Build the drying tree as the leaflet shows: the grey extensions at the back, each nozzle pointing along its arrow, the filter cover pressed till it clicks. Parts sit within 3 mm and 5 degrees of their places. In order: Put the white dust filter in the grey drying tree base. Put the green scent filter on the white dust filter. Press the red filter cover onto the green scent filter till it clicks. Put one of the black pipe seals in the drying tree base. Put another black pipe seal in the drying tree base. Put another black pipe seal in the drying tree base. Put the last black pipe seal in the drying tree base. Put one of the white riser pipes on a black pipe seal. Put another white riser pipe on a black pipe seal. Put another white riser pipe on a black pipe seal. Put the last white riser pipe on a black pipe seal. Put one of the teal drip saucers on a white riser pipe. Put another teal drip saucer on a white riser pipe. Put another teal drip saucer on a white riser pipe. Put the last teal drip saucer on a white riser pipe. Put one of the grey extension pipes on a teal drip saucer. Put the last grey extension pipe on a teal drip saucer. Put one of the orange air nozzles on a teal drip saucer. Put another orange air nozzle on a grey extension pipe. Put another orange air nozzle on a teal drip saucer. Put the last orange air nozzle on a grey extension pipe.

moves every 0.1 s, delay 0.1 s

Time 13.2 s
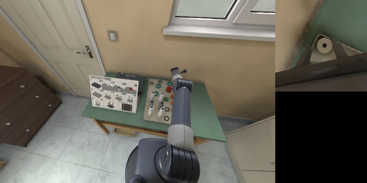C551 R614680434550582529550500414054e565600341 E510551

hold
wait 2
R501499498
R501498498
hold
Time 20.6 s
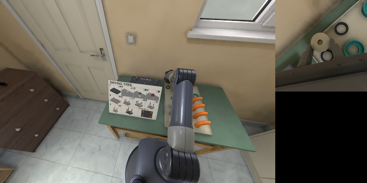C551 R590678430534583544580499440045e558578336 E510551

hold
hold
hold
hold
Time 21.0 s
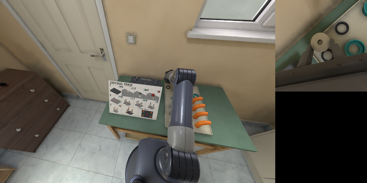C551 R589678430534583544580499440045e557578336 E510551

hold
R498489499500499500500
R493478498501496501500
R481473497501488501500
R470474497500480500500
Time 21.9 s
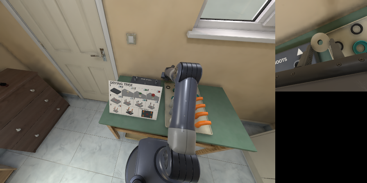C551 R572664429514583554597500475045e553564329 E510551

R458492495500469501500
R458492494500469501500
R459492493500469500500
R458492493500469500500
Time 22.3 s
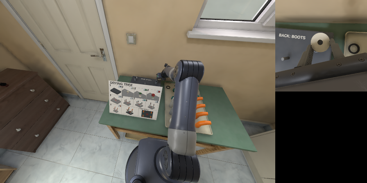C551 R554660427489583555598500520045e551561327 E510551

R456494492500470501500
R455496491500471501500
R459502491500474501500
R466508493500480500500
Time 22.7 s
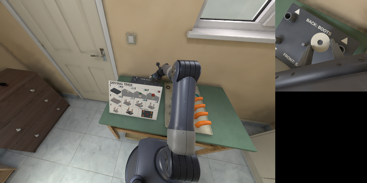C551 R535658424466583544579500562045e548561328 E510551

R478513495500488500500
R489513497500494500500
R497509498
hold
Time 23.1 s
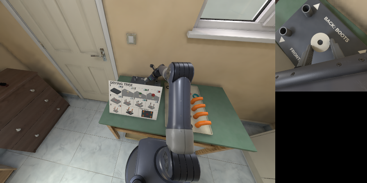C551 R524663422457583536564500577045e546566331 E510551

hold
hold
R498500496
R496502493
R494503492
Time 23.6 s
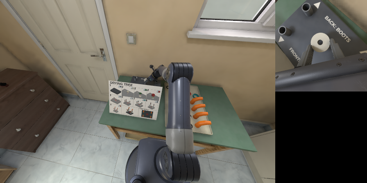C551 R524664421457583536564500577045e545566331 E510551

R495504492
R496505493
R497504496
R499504498
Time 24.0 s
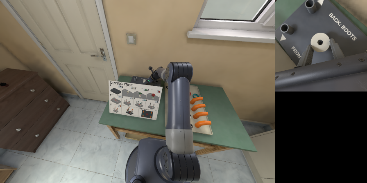C551 R521666419457583536564500577045e544565330 E510551

R500504498
R500506499
R500509499
R501512499
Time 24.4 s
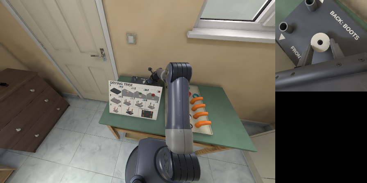C551 R521669418458583536564500577045e544566331 E510551

R501514499
R500512499
R500509499
R501505499
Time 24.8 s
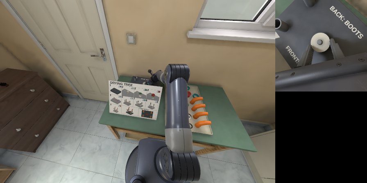C551 R521675418457583536564500577045e544569333 E510551

hold
hold
R500499499
R500499499500500500516
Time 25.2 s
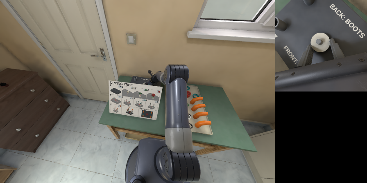C551 R521676418457583536564500577045e544570334 E510551

hold
hold
hold
hold
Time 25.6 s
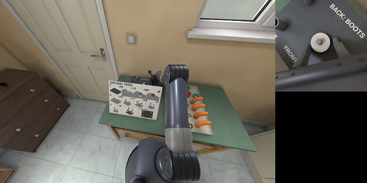C551 R521676418457583536564500577061e544570334 E510551

hold
R501489499
R502478498
R509469494499499499500
R518466489498498498505
R530470483497497497500
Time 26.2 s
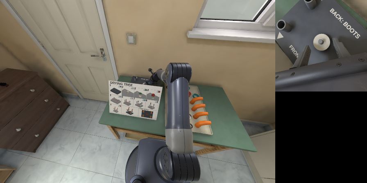C551 R522668417458584535564500577061e545565330 E510551

R539477478496496495497
R544483475496496494500
R546487474495495494500
R547489474495495493500
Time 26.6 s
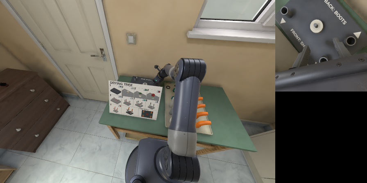C551 R538658408462588528560500580063e551556323 E510551

R547491473495495492500
R547490473495494492500
R547490473495494492500
R547490473495494491500
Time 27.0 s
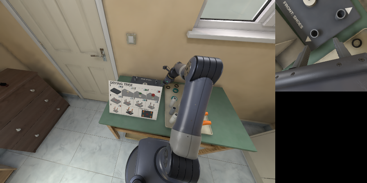C551 R558653397470593519553500585063e558551317 E510551

R547490473495494491500
R548490474495495491500
R548491474495495491500
R548491474496494492500
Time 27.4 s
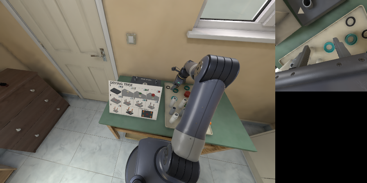C550 R579649386481598510546500589063e564548312 E510551

R548493474496495492500
R549497474496495492500
R546502474497495493500
R543511476498496493500
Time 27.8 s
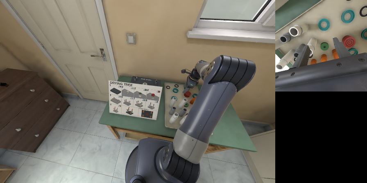C550 R600646375491600503538501592063e570546307 E510551

R536520480498497494500
R525531487
R513540493499499498500
R504547497
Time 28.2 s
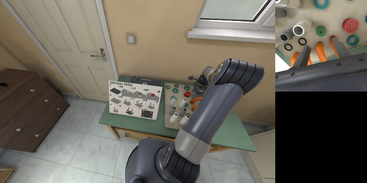C550 R616655366499600500534500594063e577549307 E510551

R501549499
R500547499
R500540499
R499530500
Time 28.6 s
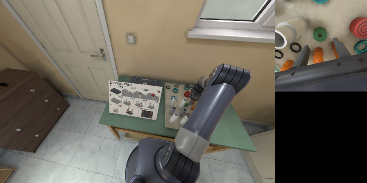C551 R617676365500600499534501594063e582559314 E510551

R500519500
R500509499
hold
R499499499
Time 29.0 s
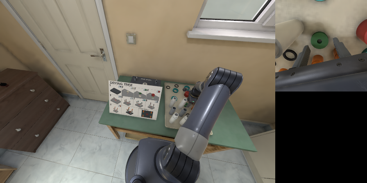C551 R617686365500600499534501594063e584565317 E510551

hold
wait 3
R499499500
hold
hold
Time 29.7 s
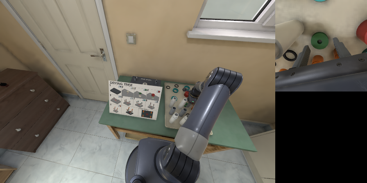C550 R617686365500600499534501594063e584565317 E510551

hold
R499500499
R497502499
R496503499
R497504499
R499505499
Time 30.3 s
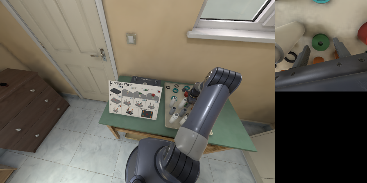C550 R615687365500600499534501594063e584565318 E510551

R500505499
R500504499
R500505499
R500505499
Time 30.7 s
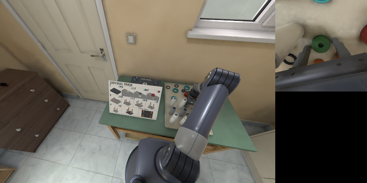C550 R615689365500600499534501594063e584566319 E510551

hold
hold
R499499500501500500460
R499499500501500500460
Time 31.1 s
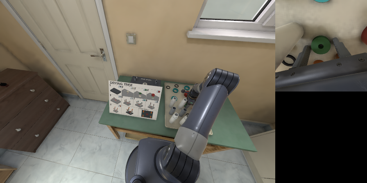C550 R615690365500600500534500594063e584567319 E510551

R500499499500500500460
R500499499500500500460
R500500499500500500490
R500500499500500500490
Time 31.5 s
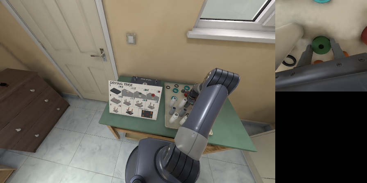C550 R615690365500600500534500594047e584567319 E510551

R500500499500500500490
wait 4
R500489499
R500477499
R499462499
R499452499
R499449500
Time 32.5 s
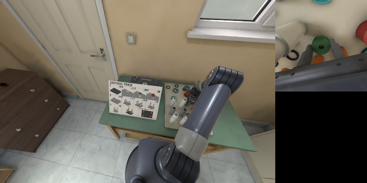C551 R615681365500600500534500594047e582561316 E510551

R497451501500501500500
R490458505500504500500
R481464510500508500500
R470473517499513500500
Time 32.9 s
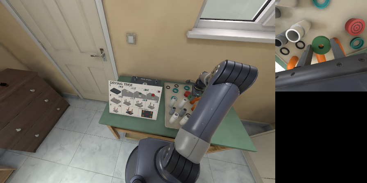C550 R613660367500600500536500593047e576551309 E510551

R461480522500517500500
R457489525500519501500
R455494526500521501500
R454499527500524500500
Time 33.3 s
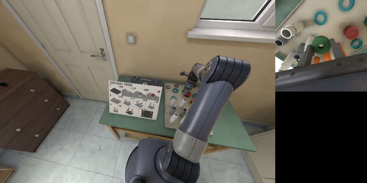C550 R598651376500600500557500582047e567548310 E510551

R453501527501525500500
R455502526501525501500
R455503526500525501500
R455504526500525500500
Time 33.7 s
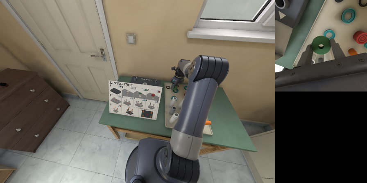C551 R578652388500600500583500556047e558551317 E510551

R455503526501525500500
R455503527501525500500
R455504526500524501500
R455505526500522501500
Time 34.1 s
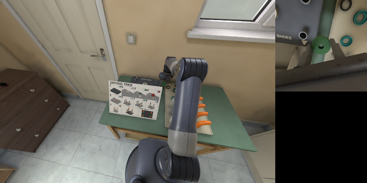C551 R558653400500600500598500521047e549557324 E510551

R455507526501520500500
R462513522501517500500
R470518517501513501500
R482519510500508501500
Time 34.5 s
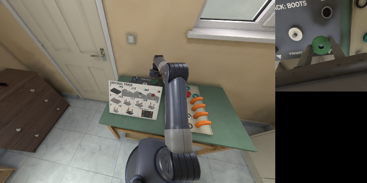C551 R539658411500600500600499490047e540568332 E510551

R492515504
R498508501
R500502500501500500500
R501500499
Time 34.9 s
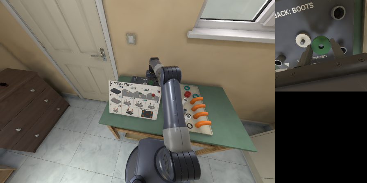C551 R534664415500600499599500483047e538574336 E510551

hold
R500499499
R491500502
R481501505
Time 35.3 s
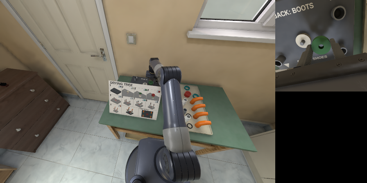C551 R534665415500600500599500483047e537574336 E510551

R475503507
R473505508
R478506506
R486504503
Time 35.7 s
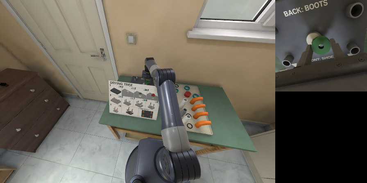C551 R523666418500600500599500483047e532580338 E510551

R494503501
R498504499
R500506499
R501508499
